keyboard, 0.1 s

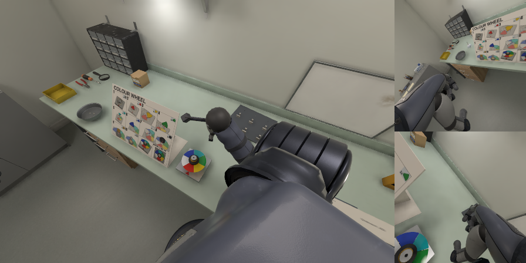R 62 511 395, 1 100 0, 14 0 99, 31, tips 16 15 107, 16 79 108, 6 44 74, -10 40 66, -21 39 60. L -482 367 95, 0 100 0, 38 0 -93, 31, tips 16 -15 107, 16 -79 108, 6 -44 74, -10 -40 66, -21 -39 59. Head -45 52. Camera 703, 0 79 62, 100 0 0

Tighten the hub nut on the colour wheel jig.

R> d5 r3 w5 x1
